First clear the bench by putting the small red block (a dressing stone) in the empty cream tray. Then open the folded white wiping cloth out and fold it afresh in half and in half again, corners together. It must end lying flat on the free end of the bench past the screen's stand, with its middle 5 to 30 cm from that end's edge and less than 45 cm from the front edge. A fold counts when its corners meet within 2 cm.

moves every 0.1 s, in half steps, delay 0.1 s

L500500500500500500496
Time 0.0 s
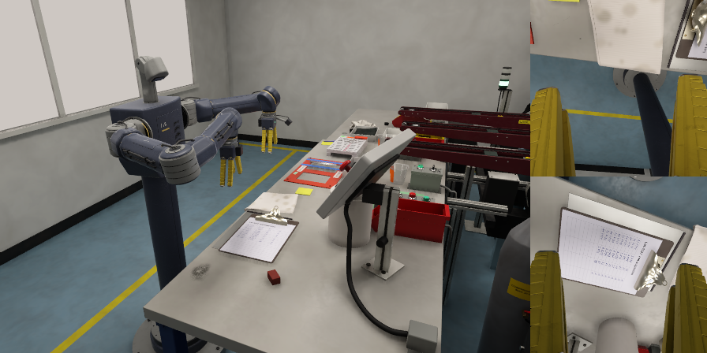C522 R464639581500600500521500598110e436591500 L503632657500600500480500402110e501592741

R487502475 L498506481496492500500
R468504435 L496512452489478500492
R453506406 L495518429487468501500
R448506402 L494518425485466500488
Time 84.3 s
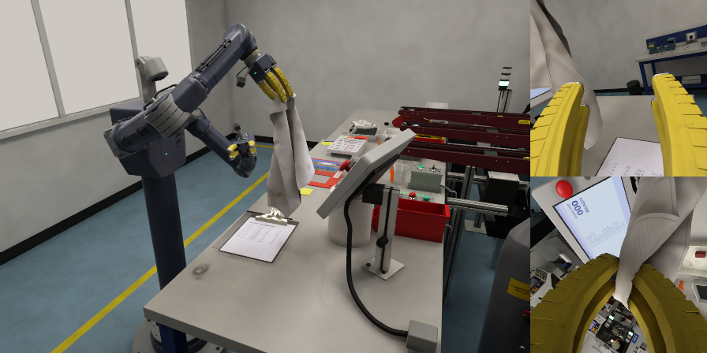C522 R516555547562577482467546582001e430556505 L473615598498485401402518499071e468679723

L471432500468516494500e527478493
R500500500 L479432502466512498500e527476493
L489432506467508500500e528476491
L499432508466504502500e528474491
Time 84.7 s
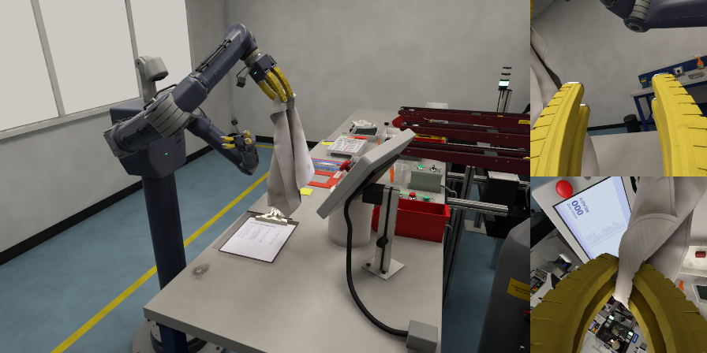C522 R516555547562577482467546582002e430556505 L467600598486462408403523505071e474675721

L508434510466502507500e531472490
L518440508469496510500e529472489
L528444506471492515500e529474485
L536450503474490519500e526474481
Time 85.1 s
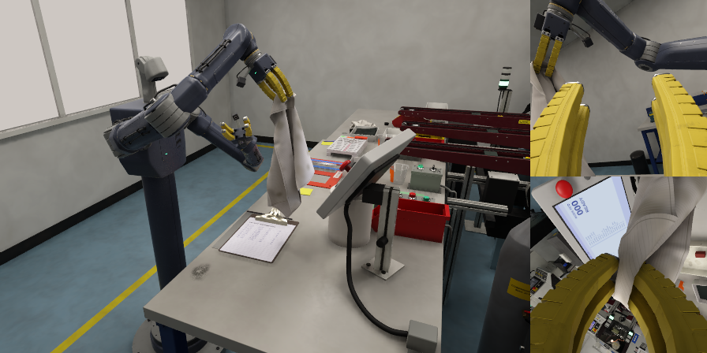C522 R516555547562577482467546582001e430556505 L469587600487441420402520501071e480669719

L545458498478486523500e525476478
L549468494481486527500e525476474
L551482488487484529500e524476471
L552494482492484532500e523478469
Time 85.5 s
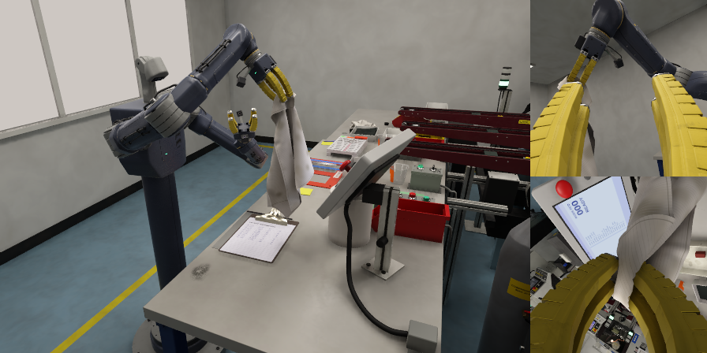C522 R516555547562577482467546582001e430556505 L478577599504428430401504490071e486663714

L548504476498484534500e522478466
L543516469502482534500e522476462
L538528465507482532500e520476461
L534536463512482532500e518476460
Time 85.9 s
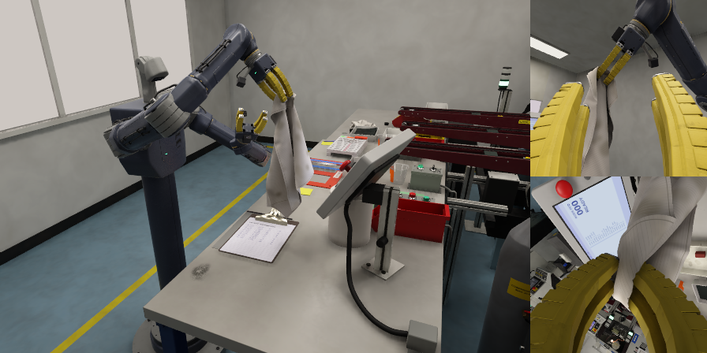C522 R516555547562577482467546582001e430556505 L488578594529430435404480478071e491658707

L528544462517484530500e517476462
L522552462523484528500e517476464
L517556464527482523500e516476461
L512558468528482520500e515476463
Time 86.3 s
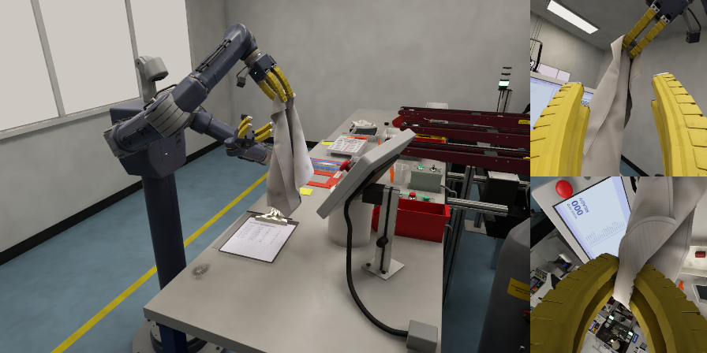C522 R516555547562577482467546582001e430556505 L495587586551447433414464463071e495653700

L507560470530484516500e513476466
L504560476532484512500e512476468
L502558481533484510500e510478467
L499554484533486509500e510478469
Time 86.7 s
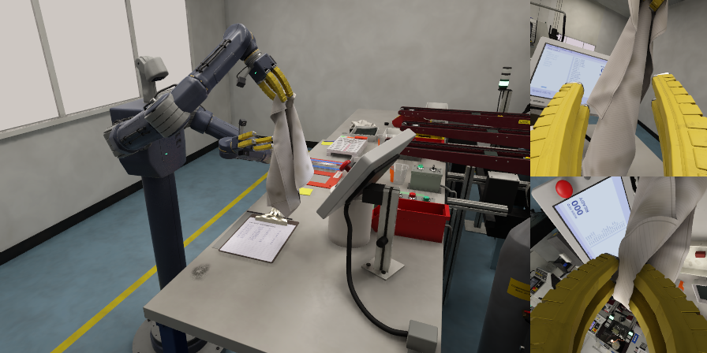C522 R516555547562577482467546582001e430556505 L497600580564468431424465445071e497648693

L497550488532488506500e508480473
L497546492531488503500e507482475
L495542496530490501500e506482476
L495538498527492499500e505484480
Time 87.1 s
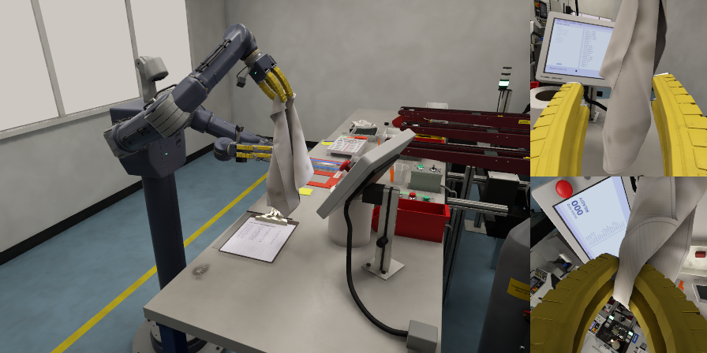C522 R516555547562577482467546582001e430556505 L496611578572487432431477432071e499644687

L496532498524492500500e504486482
L496526498522494499500e504488482
L496522500519494498500e502490486
L497518503516496499500e501492487
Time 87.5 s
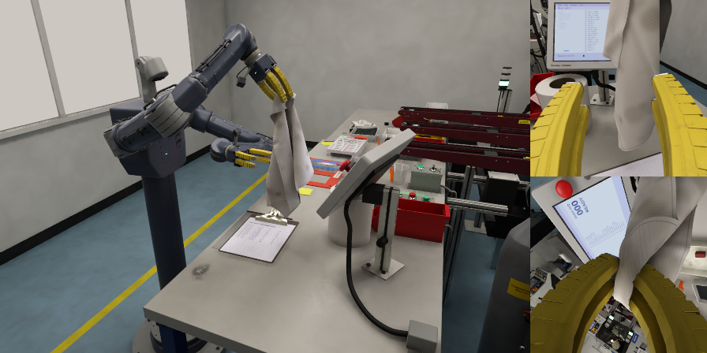C522 R516555547562577482467546582001e430556505 L495618577575498434434491425071e500640683

L497512501512496499500e501494492
L498508499507498499500
L500504500504498500500
L500502500
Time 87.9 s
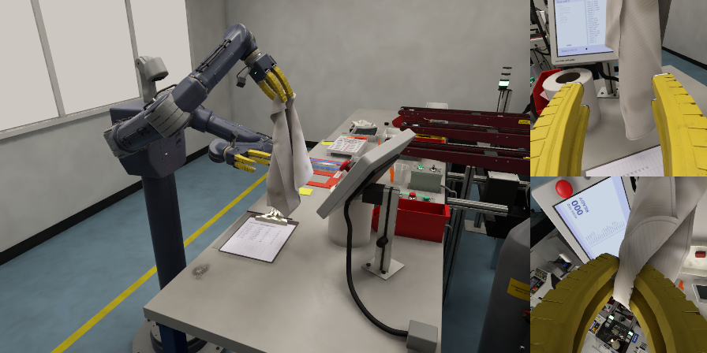C522 R516555547562577482467546582001e430556505 L495621577577503436436499423071e501639681

hold
hold
hold
hold
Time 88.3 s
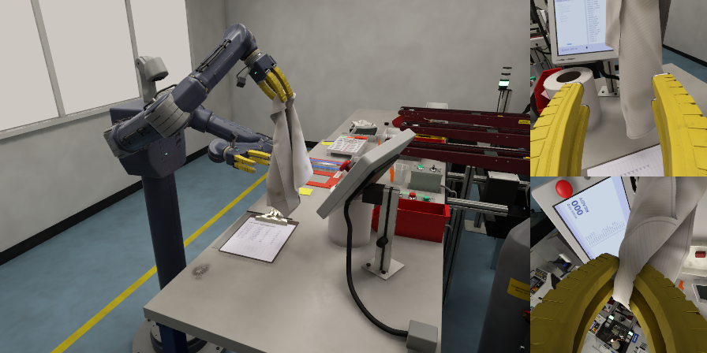C522 R516555547562577482467546582001e430556505 L495621577577503437437500423071e500639681

hold
hold
hold
hold
hold
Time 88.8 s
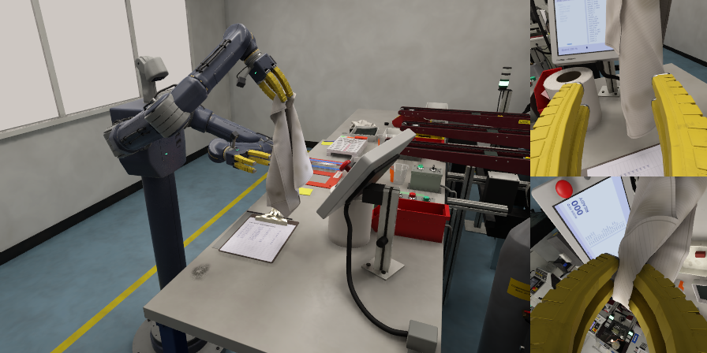C522 R516555547562577482467546582001e430556505 L495621577577503437437500423071e500639681

hold
hold
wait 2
L527514499500500500488
L554528498500500500479e519470541
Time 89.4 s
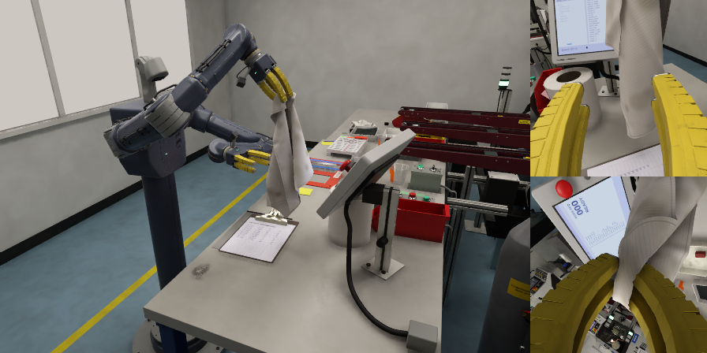C522 R516555547562577482467546582001e430556505 L495622577577503437437500423071e500639681

L569534498e521464547
L567534497500502500468e516470542
L564534498e511476538
L560532499e508480530
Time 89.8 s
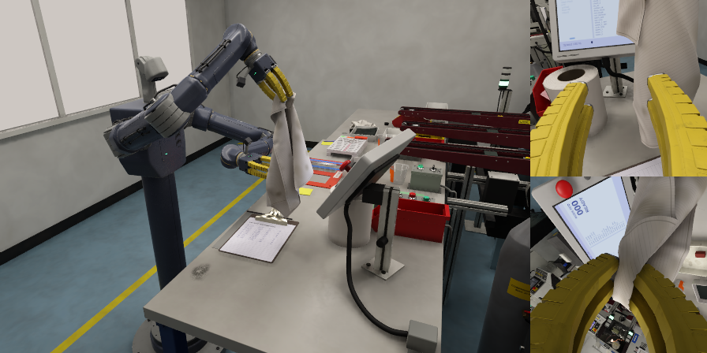C522 R516555547562577482467546582001e430556505 L509629577577503437437500423057e504634689

L538520499
L513508499
L502502501502500501500
L500500500
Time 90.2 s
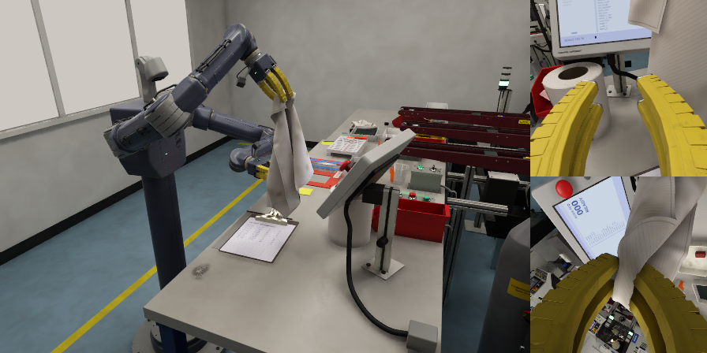C522 R516555547562577482467546582001e430556505 L516632577577503436436500423041e505631693

hold
hold
hold
hold
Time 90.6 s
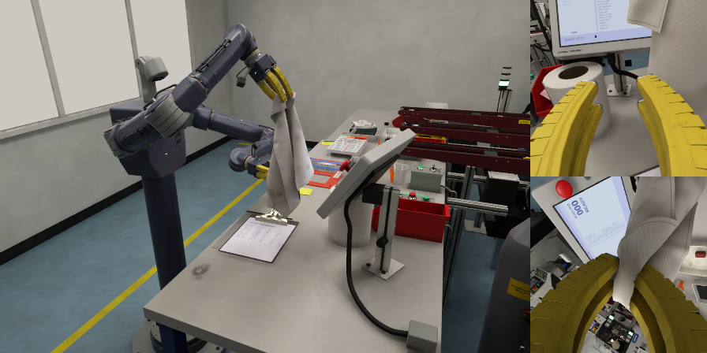C522 R516555547562577482467546582001e430556505 L516632577577504436436500423041e505631693

hold
hold
hold
hold
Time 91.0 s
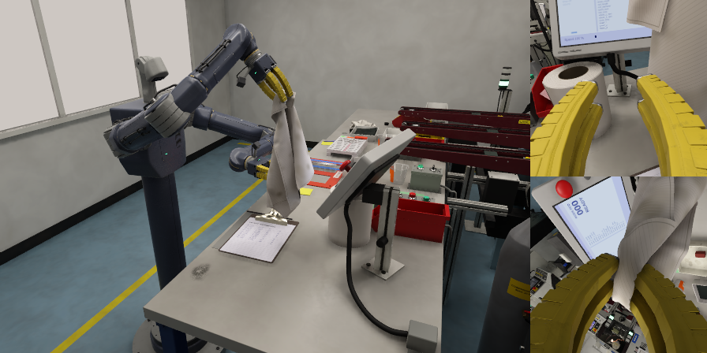C522 R516555547562577482467546582001e430556505 L516632577577504436436500423041e505631693

hold
hold
hold
hold
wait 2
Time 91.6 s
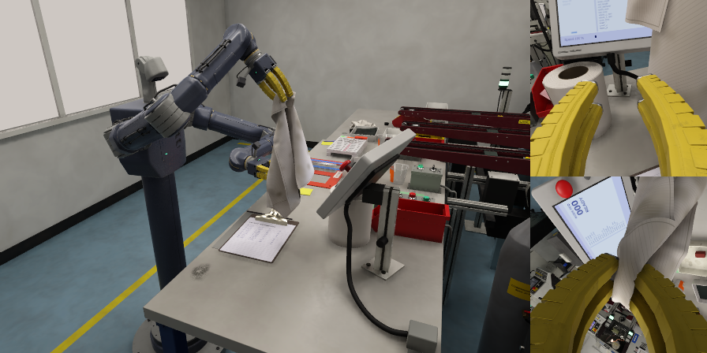C522 R516555547562577482467546582001e430556505 L516632577577504436436500423041e505631693

hold
hold
hold
hold
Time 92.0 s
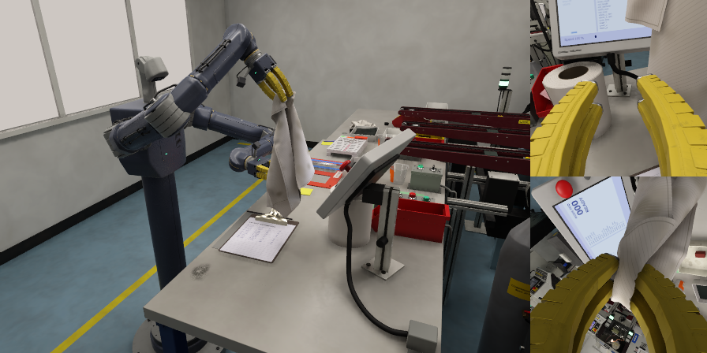C522 R516555547562577482467546582002e430556505 L516632577577504436436500423041e505631693

hold
hold
hold
hold
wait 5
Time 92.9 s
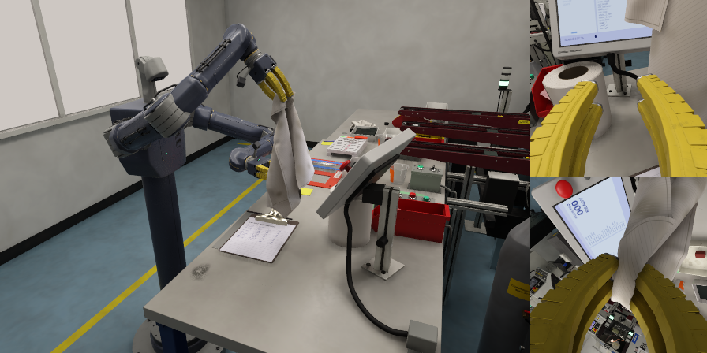C522 R516555547562577482467546582002e430556505 L516632577577504436436500423041e505631693

hold
hold
hold
hold
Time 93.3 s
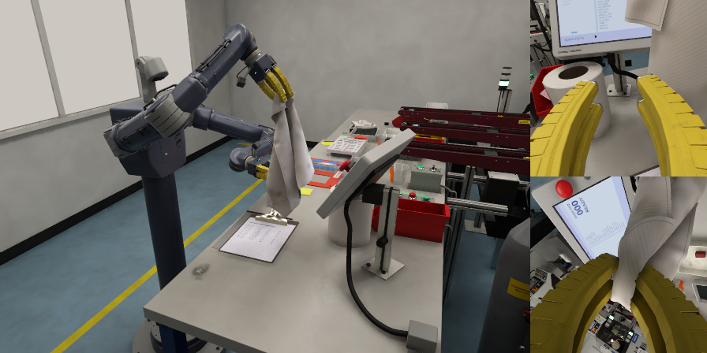C522 R516555547562577482467546582002e430556505 L516632577577504436436500423041e505631693

hold
hold
hold
hold
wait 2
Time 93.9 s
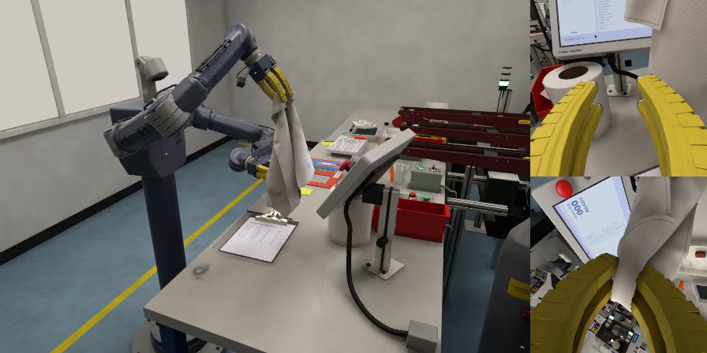C522 R516555547562577482467546582002e430556505 L516632577577504436436500423041e505631693

hold
hold
L522496481
L543490464e507472479
L551486455e510464474
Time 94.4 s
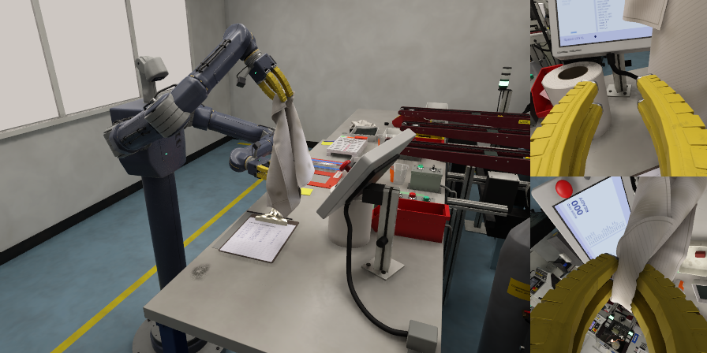C522 R516555547562577482467546582002e430556505 L517632575577504436436500423041e505631692

L548486456e508466473
L546488457e505472469
L539490458e503476469
L515492458e499486464
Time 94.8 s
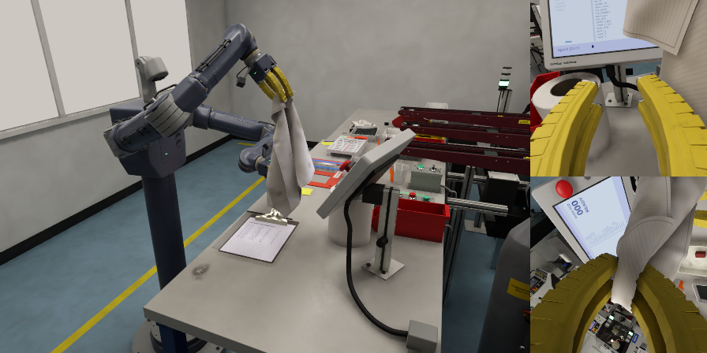C522 R516555547562577482467546582002e430556505 L528629566577503437437500423041e506624686

L492496459e494496460
L477498459e491504456
L472498461e489508456
L469498462e489508456
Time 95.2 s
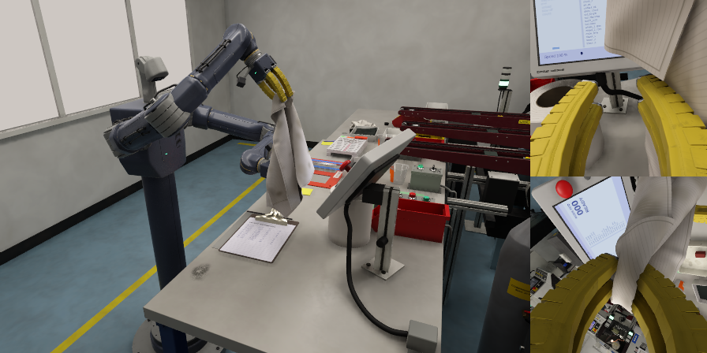C522 R516555547562577482467546582002e430556505 L528628557577504436436500423041e506622677

L471500463e489508457
L482500477
L493500492
hold
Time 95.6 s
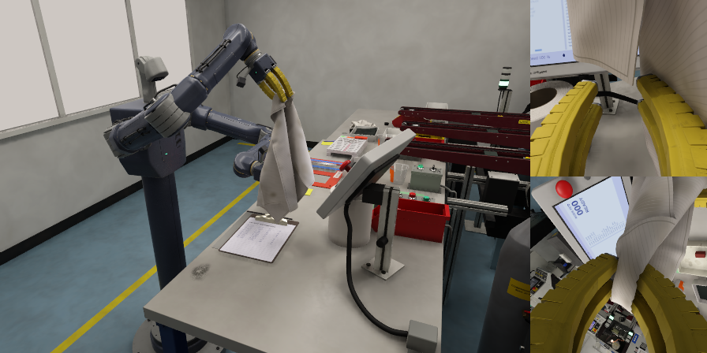C522 R516555547562577482467546582001e430556505 L523628550577504437436500423041e503624669

hold
hold
hold
hold
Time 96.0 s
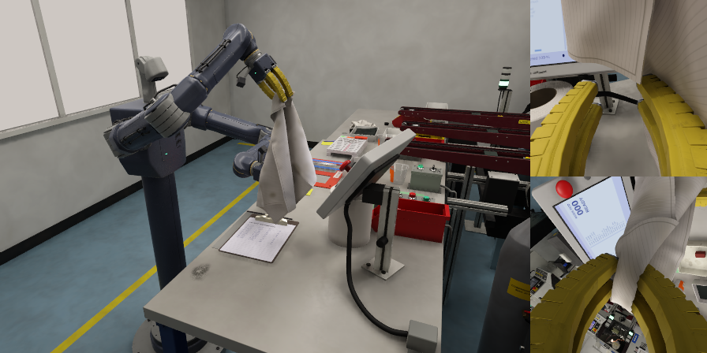C522 R516555547562577482467546582001e430556505 L522628550577504436436500423041e503624669

hold
hold
hold
hold
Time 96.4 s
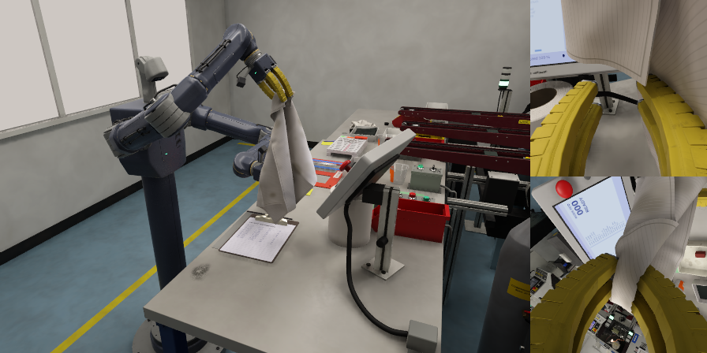C522 R516555547562577482467546582001e430556505 L522628550577504436436500423041e503624669

hold
hold
hold
hold
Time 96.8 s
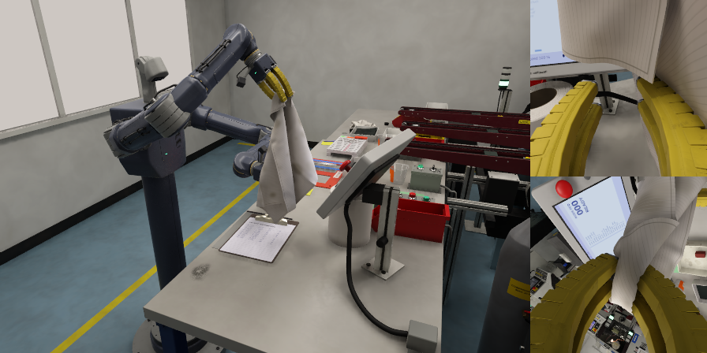C522 R516555547562577482467546582002e430556505 L522628550577504436436500423041e503624669

hold
hold
hold
hold
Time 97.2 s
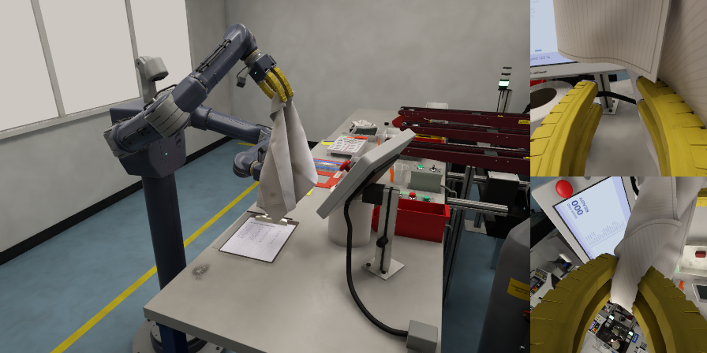C522 R516555547562577482467546582001e430556505 L522628550577504436436500423041e503624669

hold
hold
hold
hold
